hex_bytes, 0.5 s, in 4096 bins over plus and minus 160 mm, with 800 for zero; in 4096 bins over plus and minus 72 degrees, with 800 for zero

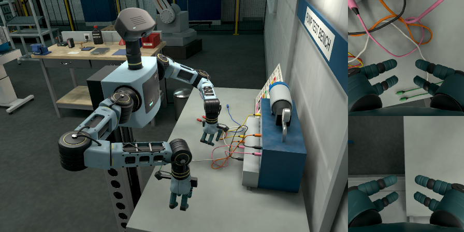R -16 733 662, 0 100 0, 27 0 96, 29, tips 19 -22 109, 19 23 109, -19 23 109, -19 -23 109. L 142 829 1132, 1 100 -1, -58 0 -81, 30, tips 19 23 109, 19 -23 109, -19 -23 109, -19 22 109. Base. Camera 917, -3 50 87, 100 6 0

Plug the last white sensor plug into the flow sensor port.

7EA811801801804800BCC80080080080080080080080080080080080080E7EC8097FC7FD800BB58008008008008008008008008008008008005FD75F801
